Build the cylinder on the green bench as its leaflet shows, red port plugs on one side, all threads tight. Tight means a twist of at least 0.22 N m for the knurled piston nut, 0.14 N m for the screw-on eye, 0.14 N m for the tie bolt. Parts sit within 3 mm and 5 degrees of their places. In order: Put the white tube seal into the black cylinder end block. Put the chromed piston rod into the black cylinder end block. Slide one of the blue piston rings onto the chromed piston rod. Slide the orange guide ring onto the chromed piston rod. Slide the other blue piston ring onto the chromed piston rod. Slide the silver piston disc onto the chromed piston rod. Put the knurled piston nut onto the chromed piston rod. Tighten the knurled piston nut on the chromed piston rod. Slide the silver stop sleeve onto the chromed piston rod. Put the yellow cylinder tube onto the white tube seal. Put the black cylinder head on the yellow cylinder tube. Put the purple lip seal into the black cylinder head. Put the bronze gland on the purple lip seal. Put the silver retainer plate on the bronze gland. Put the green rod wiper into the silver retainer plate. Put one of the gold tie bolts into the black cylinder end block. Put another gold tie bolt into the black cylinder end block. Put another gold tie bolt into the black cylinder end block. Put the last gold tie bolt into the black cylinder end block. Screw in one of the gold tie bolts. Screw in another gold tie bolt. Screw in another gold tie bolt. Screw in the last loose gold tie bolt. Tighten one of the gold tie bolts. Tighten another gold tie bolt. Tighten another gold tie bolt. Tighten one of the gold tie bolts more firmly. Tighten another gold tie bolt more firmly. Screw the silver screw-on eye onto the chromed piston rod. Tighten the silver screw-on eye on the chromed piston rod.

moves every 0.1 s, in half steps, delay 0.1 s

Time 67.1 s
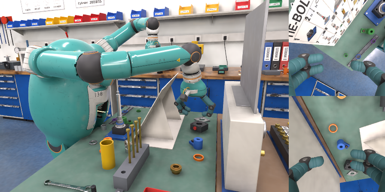C515 R542573425516596524418500557047t500468629i512532630m488532630e460519395 L509540543500600500403500474048t500533630i512468631m488468631e482479612

R501598496e498548506
R500596500
R501586498501498498500
R501566498
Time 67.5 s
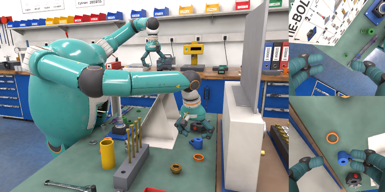C515 R542594425516596524418500557047t500468629i512532630m488532630e460530396 L509540543500600500403500474048t500533630i512468631m488468631e482478612

R501546498
R500522500500500500500
hold
R500500500
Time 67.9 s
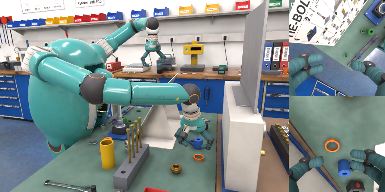C515 R543602425517596524417500556047t500468629i512532630m488532630e460536398 L509540543500600500403500474048t500533630i512468631m488468631e482478612

hold
R500504500
R507518498
R513532498
R513540498
R512538496
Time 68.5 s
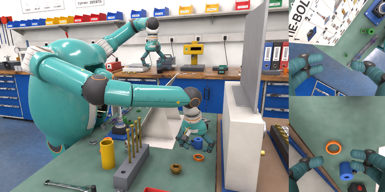C515 R544606424517596525417500556047t500468629i512532630m488532630e461538401 L509540543500600500403500474048t500533630i512468631m488468631e482478612

R507532498
R502524501
R500518500
R500512500
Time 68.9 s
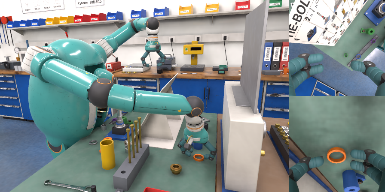C515 R545613424517596525417500556047t500468629i512532630m488532630e463542406 L509540543500600500403500474048t500533630i512468631m488468631e482478612

R502506501
R502502501
Ri500499500
hold
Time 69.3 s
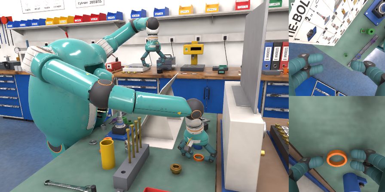C515 R546615424517596524417500556047t500468629i512532630m488532630e463542407 L509540543500600500403500474048t500533630i512468631m488468631e482478612

Rt500503500i500496500m500496500
Rt500504500i500495500m500495500
R498502499500502500500t500506500
Rt500505500i500495500m500495500
Rt500504500i500496500m500495500
R500500500t500503500i500496501m500495500
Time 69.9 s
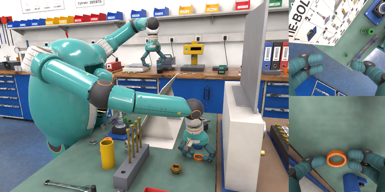C515 R545615424517596524418500557037t500473629i512527630m488527630e463543406 L509540543500600500403500474048t500533630i512468631m488468631e482478612

Ri500496501m500495500
Rt500497500i500496501m500501500
Ri500495500m500501500
Ri500495500
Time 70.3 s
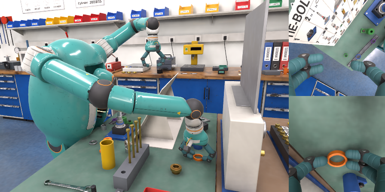C515 R545615424517596524418500557032t500474630i512522631m488524631e463543406 L509540543500600500403500474048t500533630i512468631m488468631e482478612

Rt500499500i500495500
Ri500495500
Ri500495500
Ri500495500
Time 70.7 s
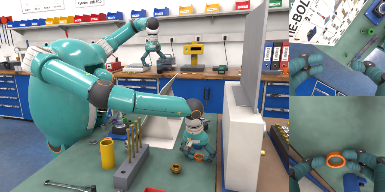C515 R545615424517596524418500557032t500472630i512517630m488525631e463543406 L509540543500600500403500474048t500533630i512468631m488468631e482478612

Ri500495500
Ri500495500
Ri500495500
Ri500495500
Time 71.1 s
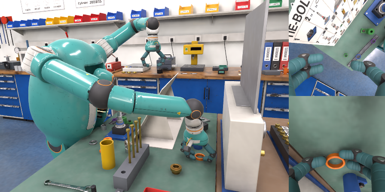C515 R545615424517596524418500557029t500472630i512511630m488525631e463543406 L509540543500600500403500474048t500533630i512468631m488468631e482478612

Ri500495500
Rt500504500i500500499m500499500
Rt500507499i500499499m500497499
Rt500507500i500498500m500497500
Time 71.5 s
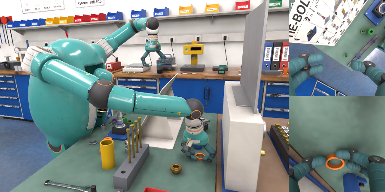C515 R545615424517596524418500557026t500472630i512506630m488525631e463543406 L509540543500600500403500474048t500533630i512468631m488468631e482478612

Rt500507500m500495500
Rt500502500i500500501m500499500
Rt500504498i500499499m500496498
Rt500506497i500496498m500495498
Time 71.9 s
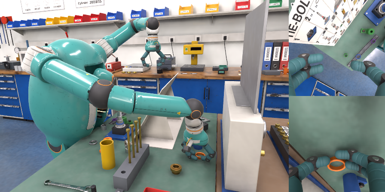C515 R545615424517596524418500557017t500480630i512505630m488522631e463543406 L509540543500600500403500474048t500533630i512468631m488468631e482478612

Rt500504500i500499500m500497500
Rt500505501m500496501
Rt500504501m500496501
Rt500504501m500496501
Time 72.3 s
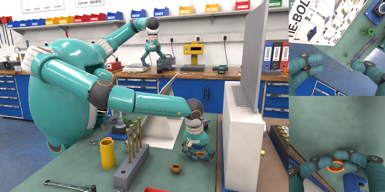C515 R545615424517596524418500557009t500484629i512503630m488518630e463543406 L509540543500600500403500474048t500533630i512468631m488468631e482478612

Rt500504500m500495500
Rt500504500m500495500
Rt500505500m500495500
Rt500504500m500495500
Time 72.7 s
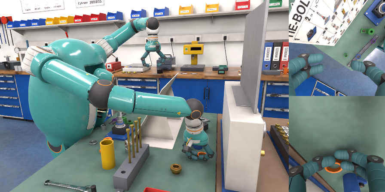C515 R545615424517596524418500557002t500489629i512504630m488513631e463543406 L509540543500600500403500474048t500533630i512468631m488468631e482478612

Rt500504500m500495500
Rm500495500
Rt500500499m500499500
Rt500502498i500497499m500498499
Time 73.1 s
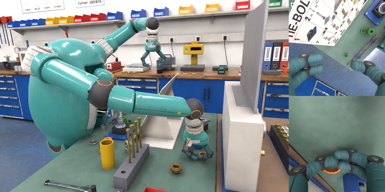C515 R545615424517596524418500557000t500494630i512504630m488507631e463543406 L509540543500600500403500474048t500533630i512468631m488468631e482478612

Ri500498499m500499499
Rt500493502i500507501m500507500
Rt500481503i500520501m500519501
Rt500475501i500525501m500524501
Rt500480499i500521500m500519500
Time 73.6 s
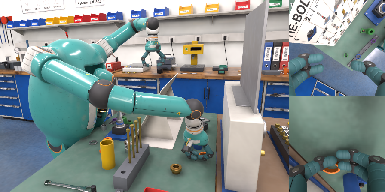C515 R545615424517596524418500557006t500488630i512510631m488512631e463543406 L509540543500600500403500474048t500533630i512468631m488468631e482478612

Ri500518499
Ri500514499
Rt500498500i500510499
Ri500506500m500501500
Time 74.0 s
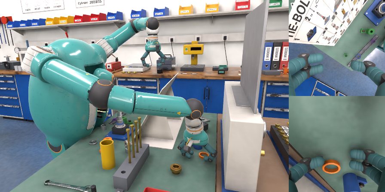C515 R545615424517596524418500557047t500468629i512533630m488531631e463543406 L509540543500600500403500474048t500533630i512468631m488468631e482478612

hold
Ri500500501
Ri500499501
Ri500497501
Ri500496501
Ri500495501
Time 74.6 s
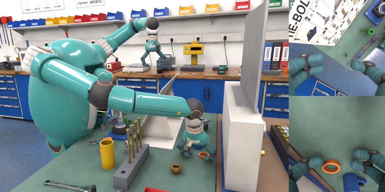C515 R545615424517596524418500557050t500467630i512537630m488531631e463543406 L509540543500600500403500474048t500533630i512468631m488468631e482478612

R501498498
R501486498i500496501
R500472500
R500466500i500499500
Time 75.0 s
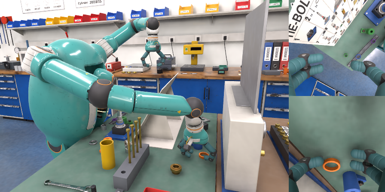C515 R545613424517596524418500557047t500467630i512532631m488531631e463542405 L509540543500600500403500474048t500533630i512468631m488468631e482478612

R497466501
R500462500e500474487 L500500500
R501458498
R501456498
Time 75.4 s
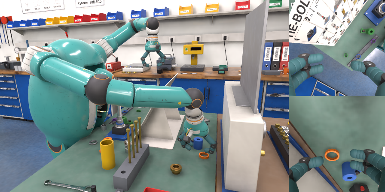C515 R545604424517596524418500557047t500467630i512531631m488531631e462538402 L509540543500600500403500474048t500533630i512468631m488468631e482478612

R500470500
R500498500
R499522497
R500520500
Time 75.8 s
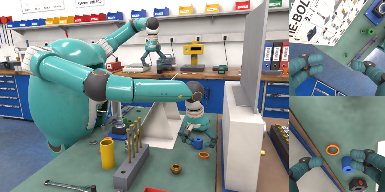C515 R545601424517596524418500557047t500467630i512531631m488531631e462535401 L509540543500600500403500474048t500533630i512468631m488468631e482478612

R502506501
hold
hold
R480480497499502502500
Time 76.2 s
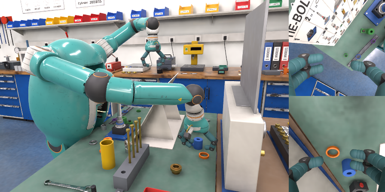C515 R545603424517596524418500557047t500467630i512531631m488531631e462536402 L509540543500600500403500474048t500533630i512468631m488468631e482478612

R460458495497504503500
R446442492496506505500
R437436491496506507500
R436428491496508507500e459452448
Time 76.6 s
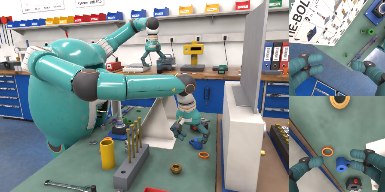C515 R536593422515597521420499560047t500467630i512531631m488531631e456532393 L509540543500600500403500474048t500533630i512468631m488468631e482478612

R436424491496508507500e459448454
R436426491496508507500e460452461
R435426493496506507500
R433426492496506507500
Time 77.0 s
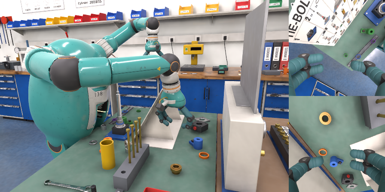C515 R522577420513598516424499565047t500467630i512531631m488531631e447521382 L509540543500600500403500474048t500533630i512468631m488468631e482478612

R432424489496508507500
R432426489495508509500
R435428493495508509500
R435428493496508507500
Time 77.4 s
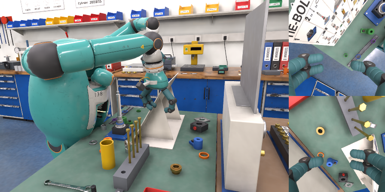C515 R507560418509599512428499569047t500467630i512531631m488531631e437512376 L509540543500600500403500474048t500533630i512468631m488468631e482478612

R436426491496508507500
R430430489496506507500e456454487
R424438487494506506500
R414454486494508506500
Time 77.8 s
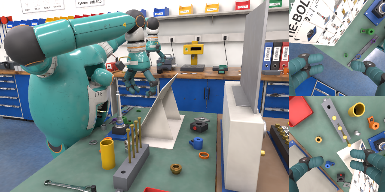C515 R491545416506600507432499573047t500467630i512531631m488531631e428503372 L509540543500600500403500474048t500533630i512468631m488468631e482478612

R410470486496508507500
R412486485496508507500
R418496487496506507500
R434500490496504505500
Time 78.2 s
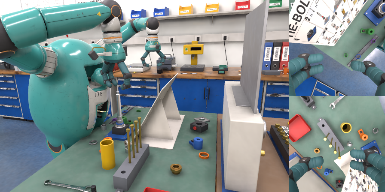C515 R472539413502600502436500577047t500467630i512531631m488531631e413497369 L509540543500600500403500474048t500533630i512468631m488468631e482478612

R452500492496504505500
R476500496
R494500500
hold
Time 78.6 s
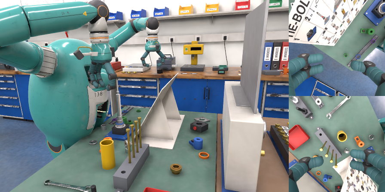C515 R463539411500600500438500579047t500467630i512531631m488531631e404495368 L509540543500600500403500474048t500533630i512468631m488468631e482478612

hold
hold
B499499494
B499497483
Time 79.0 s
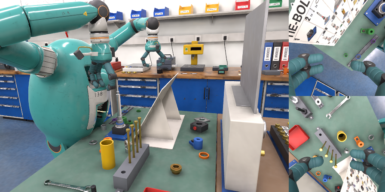C515 R463539412500600500438500579047t500467630i512531631m488531631e404495368 L509540543500600500403500474048t500533630i512468631m488468631e482478612

B499495470
B498493459
B497492449
B496490441
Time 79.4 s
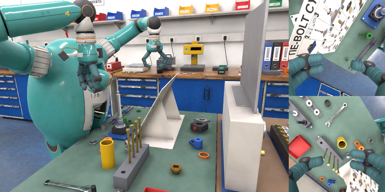C515 R452539405499600500447499585047t500467630i512531631m488531631e391495367 L511540530500600500401500484048t500533630i512468631m488468631e489478604

R498500499 B496489434
B496488429
B496488425
B496488425
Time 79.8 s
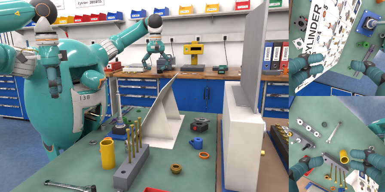C515 R426539394500600500465500594047t500467630i512531631m488531631e361495370 L511540505500600500400500505048t500533630i512468631m488468631e504478582

B495488426
B495488429
B496489434
B497491441
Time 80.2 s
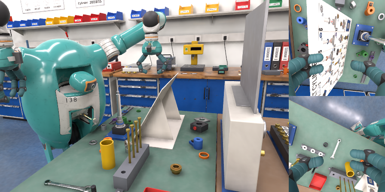C515 R397539389500600500487500599047t500467630i512531631m488531631e328495380 L504540478500600500404500527048t500533630i512468631m488468631e516478554

B497492450
B498494460
B499495471
B499497483
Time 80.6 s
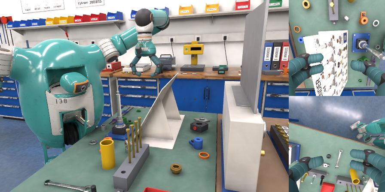C515 R379539389500600500502500600047t500467630i512531631m488531631e307495392 L497540462500600500409500541048t500533630i512468631m488468631e520478534

hold
hold
L517500493498480499500 B500500500
L534500482497460501500
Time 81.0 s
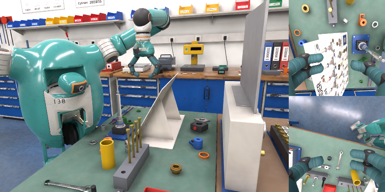C515 R376539389500600500503500600047t500467630i512531631m488531631e303495394 L497540460500600500409500541048t500533630i512468631m488468631e520478530

L544500475496444501500
L551500473496436501500
L555500470496432501500
L555502470494430498500e498496487
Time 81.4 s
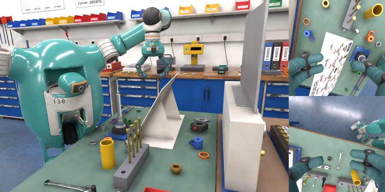C515 R376539389500600501504499600047t500467630i512531631m488531631e303495394 L507540454500600497400500498048t500533630i512468631m488468631e521479529

L553502469494430498500e499492485
L553498467494430500500e499494483
L555500468493430502500e500496481
L556502471493430502500
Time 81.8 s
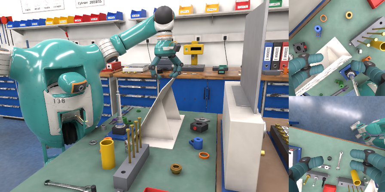C515 R376539389500600501504500600047t500467630i512531631m488531631e303495394 L519540447502600494416498446048t500533630i512468631m488468631e521478525

L556500473493430502500
L553504474492430504500
L544518475492430504500
L535534478492430504500e501502484
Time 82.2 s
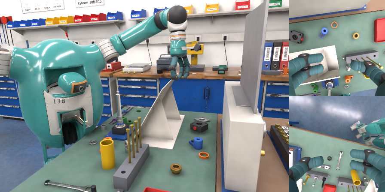C515 R376539389500600500504500600047t500467630i512531631m488531631e303495394 L531541440503599490455493411048t500533630i512468631m488468631e521479521

L527548484490430505500e503504486
L521554488490430505500
L520558490491430508500
L523556489490430509500
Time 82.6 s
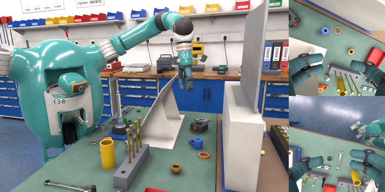C515 R376540389500600501504499600047t500467630i512531631m488531631e303495394 L537552437506599486508486401048t500533630i512468631m488468631e522480518

L523558489490432509500
L519558487489432507500
L519558487489430507500e503510484
L520558490490430509500
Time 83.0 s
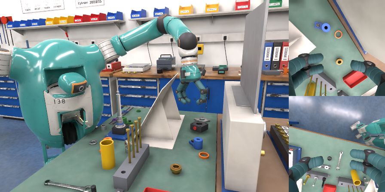C515 R376539389500600500504500600047t500467630i512531631m488531631e303495394 L541564434507598482558481420048t500533630i512468631m488468631e524484515

L520558490490430511500e508524484
L518558489488432511500e510528484
L519558487487432513500
L518560489489432513500
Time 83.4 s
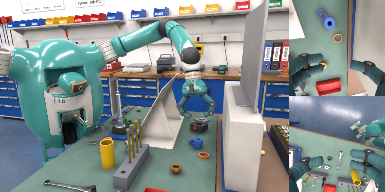C515 R376540389500600501504499600047t500467630i512531631m488531631e303495394 L546577431509597479591483462048t500533630i512468631m488468631e525488510

L520558490487430513500
L520558490487432513500
L518560489487434513500e507536479
L516560491489440513500
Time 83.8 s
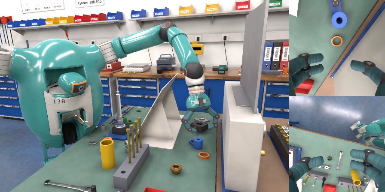C515 R376539389500600500504500600047t500467630i512531631m488531631e303495394 L551591428511596476599492515048t500533630i512468631m488468631e526494505

L512556496490456509500
L505546498494472504500
L500526500497486503500
hold
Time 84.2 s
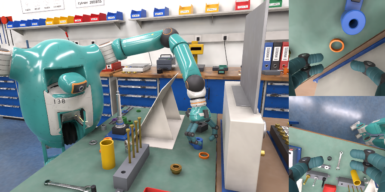C515 R376539389500600500504500600047t500467630i512531631m488531631e303495394 L553602427513596474590500543048t500533630i512468631m488468631e527500500

L502500501
hold
L500504500
L500520500
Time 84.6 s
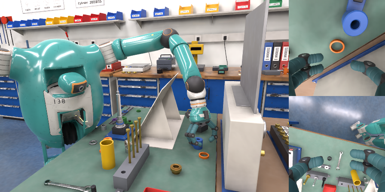C515 R376539389500600500504500600047t500467630i512531631m488531631e303495394 L553602427512596474590500544048t500533630i512468631m488468631e527501500

L500536500
L500542500
L500540500
L500532500
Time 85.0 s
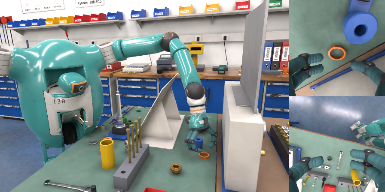C515 R376539389500600501504499600047t500467630i512531631m488531631e303495394 L553610427512596474590500544048t500533630i512468631m488468631e527505498

L497524501
L498518499
L500514500501500498500
hold
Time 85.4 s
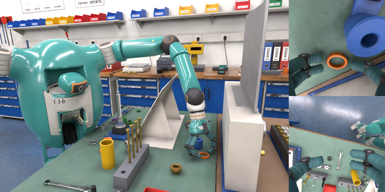C515 R376539389500600500504500600047t500467630i512531631m488531631e303495394 L552615427513596474590500544048t500533630i512468631m488468631e527509496

L502502501
hold
hold
Lt500496500i500504501m500504500
Lt500495500i500505501m500505500
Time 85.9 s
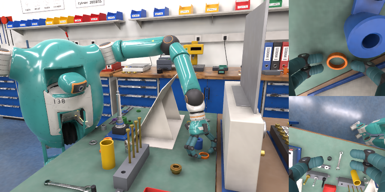C515 R376539389500600501504499600047t500467630i512531631m488531631e303495394 L552615427513596474590500544048t500533630i512468630m488468631e527509496

Lt500496500m500505500
Lt500494500i500505501m500505500
Li500505500m500505500
Lt500496500i500505500m500505500
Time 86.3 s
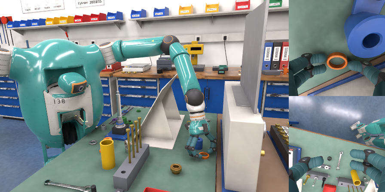C515 R376539389500600501504499600047t500467630i512531631m488531631e303495394 L552615427513596474590500544036t500527630i512473630m488474631e527509496

Li500505500m500505500
Lt500503500i500500501m500502500
Lt500500499i500501500m500501499
Lt500497498i500502499m500503498
Lt500494498i500503499m500504498
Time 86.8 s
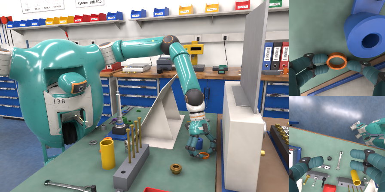C515 R376539389500600501504499600047t500467630i512531631m488531631e303495394 L553615427513596474590500544033t500527630i512476630m488478631e527509496

Lt500495498
Lt500494498i500505499m500506498
hold
hold
L500496500
